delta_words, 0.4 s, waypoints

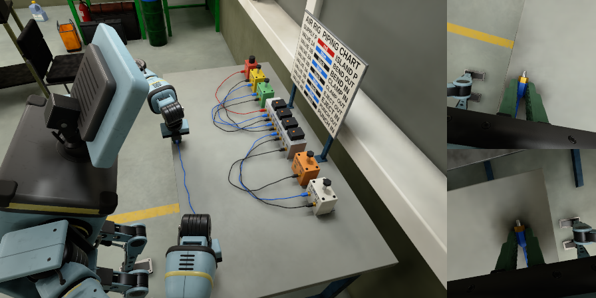R -55 847 262, 6 97 -25, -97 0 -23, 14. L -204 846 826, -7 97 25, 97 0 25, 14. Base. Camera 861, 0 74 67, 100 0 0

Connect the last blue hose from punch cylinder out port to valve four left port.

R right 9 up 71 away 15 ccw 11 close 14 L right 12 up 70 near 9 cw 11 close 14 B500500500
